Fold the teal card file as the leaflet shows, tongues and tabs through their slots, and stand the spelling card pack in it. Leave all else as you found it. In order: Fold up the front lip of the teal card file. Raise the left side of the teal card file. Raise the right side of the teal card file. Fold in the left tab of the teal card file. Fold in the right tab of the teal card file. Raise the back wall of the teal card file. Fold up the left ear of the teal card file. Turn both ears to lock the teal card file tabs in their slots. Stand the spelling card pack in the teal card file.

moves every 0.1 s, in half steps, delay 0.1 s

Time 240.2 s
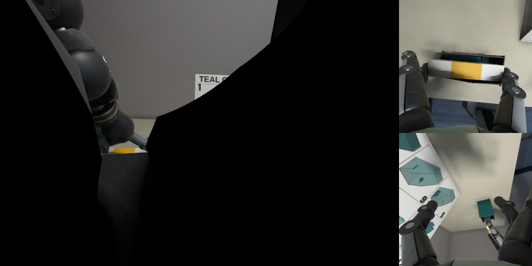C531 R538557350467594508480501402102t500440645i523603629m500559646r477602629e631478322 L459569337496591542600500509123t500573646i523413641m500432647r477422645e404485267

L503506497e501510507
L503508497
L503510497
L503508497
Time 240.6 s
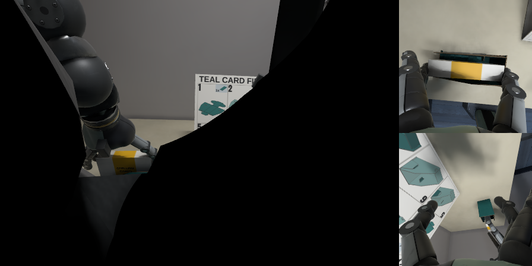C531 R538557349467594508480501402102t500440645i523603629m500559646r477602629e631478322 L459572337496591542600500509122t500573645i523413641m500433647r477422645e404487268

L503508497
L503508497
L504508499e501510504
L504508499
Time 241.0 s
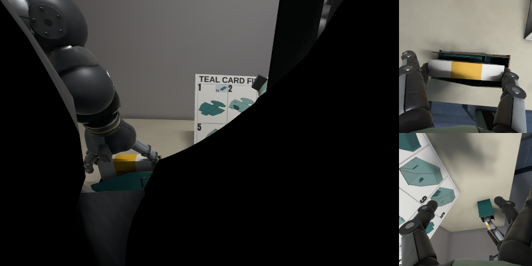C531 R538557350467594508480501402102t500440645i523603629m500559646r477602629e631478322 L460575337496591542600500509122t500573645i523413641m500433647r477422645e404489269

L502506499
hold
hold
hold
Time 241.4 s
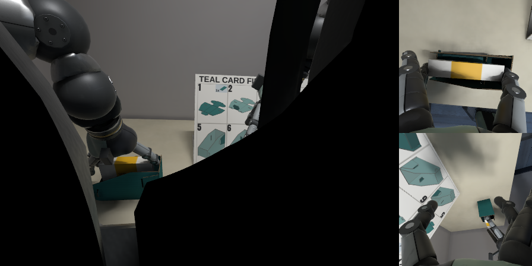C531 R538557350467594508480501402102t500440645i523603629m500559646r477602629e631478322 L460576338496591542600500509122t500573645i523413641m500433647r477422645e404489269

L502498496
L497502497
L495506497
L497508497
L500508497
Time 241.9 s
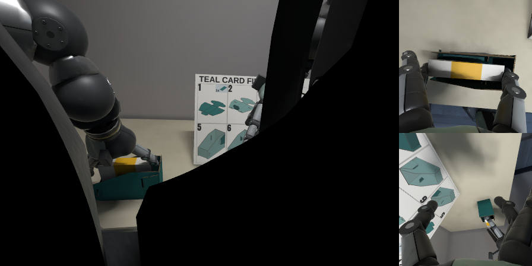C531 R538557350467594508480501402102t500440645i523603629m500559646r477602629e631478322 L459577337496591542600500509122t500573645i523413641m500433647r477422645e403490268

L502508499
L502508499
L500508497
L500508497e499512498
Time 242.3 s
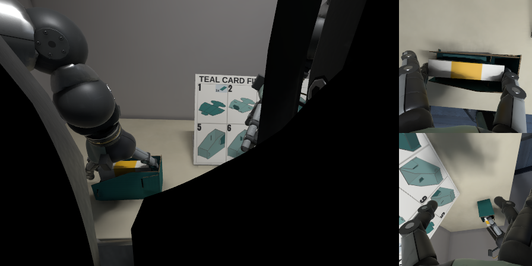C531 R538557350467594508480501402102t500440645i523603629m500559646r477602629e631478322 L459580338496591542600500509122t500573645i523413641m500433647r477422645e403491268

L500508497
L502508496
L502504496
L503502497
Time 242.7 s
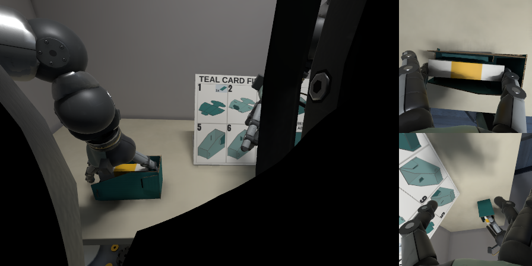C531 R538557350467594508480501402102t500440645i523603629m500559646r477602629e631478322 L459582337496591542600500509122t500573645i523413641m500433647r477422645e403493268

L502500499
L502500499
L502500499
L502502499
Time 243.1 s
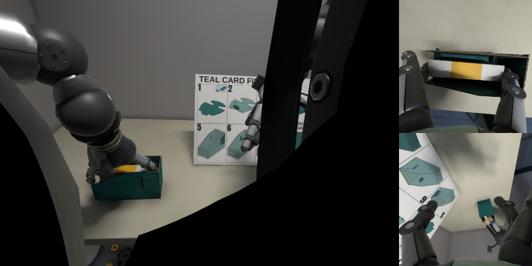C531 R538557350467594508480501402102t500440645i523603629m500559646r477602629e631478322 L459583337496591542600500509123t500573645i523413641m500433647r477422645e403493268

L500502497
L502496499
L502496499
hold
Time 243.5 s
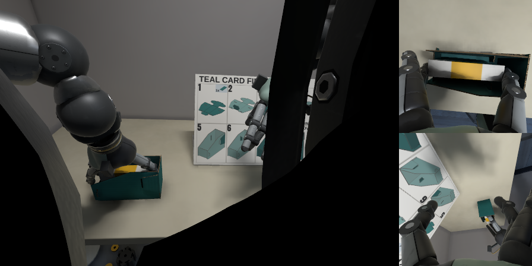C531 R538557349467594508480501402102t500440645i523603629m500559646r477602629e631478322 L459583338496591542600500509123t500573645i523413641m500433647r477422645e403493268

hold
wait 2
Lt500490503i500499499m500520504
L500498497t500497501i500499500m500506502
Lt500501500m500499500
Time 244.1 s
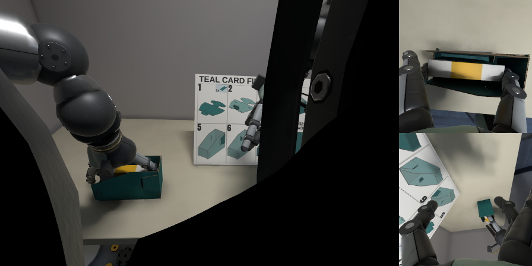C531 R538557350467594508480501402102t500440645i523603629m500559646r477602629e631478322 L458583338496591542600500509124t500574645i523414642m500432647r477422645e403493268

Li500499499
L503498497
Lt500499501i500501501m500500501
Li500502502m500499501
Li500501501
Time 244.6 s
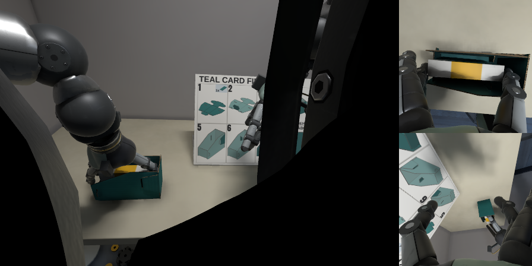C531 R538557350467594508480501402102t500440645i523603629m500559646r477602629e631478322 L459583337496591542600500509126t500575645i523413641m500430647r477422645e403493268

Li500499500
Lt500498501
hold
Lm500502501
hold
Lt500498501m500503501
L500496497m500503500
hold
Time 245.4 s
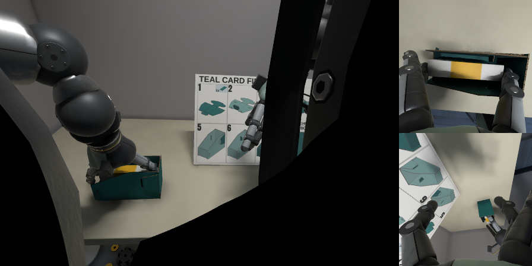C531 R538557349467594508480501402102t500440645i523603629m500559646r477602629e631478322 L459583337496591542600500509126t500575645i523414642m500429648r477422645e403493268

L502498499t500497501
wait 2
Lt500501500i500497498m500496499r500493496
Lm500495498r500491495
Lm500494498r500491495
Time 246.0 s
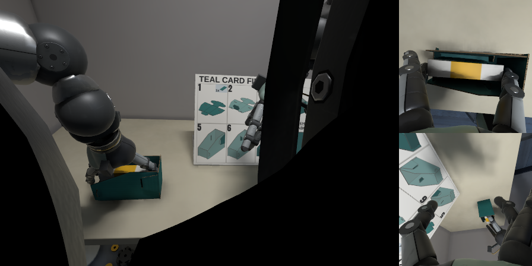C531 R538557349467594508480501402102t500440645i523603629m500559646r477602629e631478322 L458583337496591542600500509126t500576645i523414642m500427647r477419643e403493268

Lt500499500i500497498r500492495
Lr500494496
Li500497498m500498499
Li500497498r500498499
